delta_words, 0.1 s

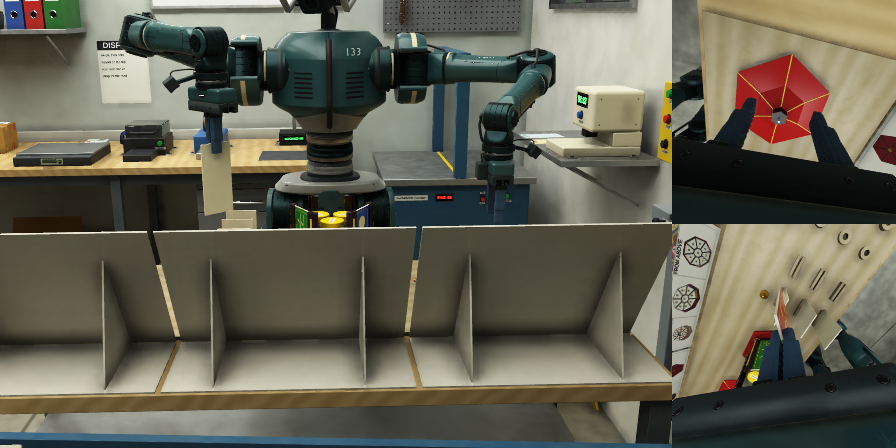R -251 263 1495, 0 100 0, -68 0 73, 2. L 344 426 1558, 0 100 0, 1 0 -100, 62. Base. Camera 597, 0 28 96, 100 1 0

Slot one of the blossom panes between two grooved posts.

R right 42 up 5 away 1 ccw 24 close 2 L right 0 B500500500
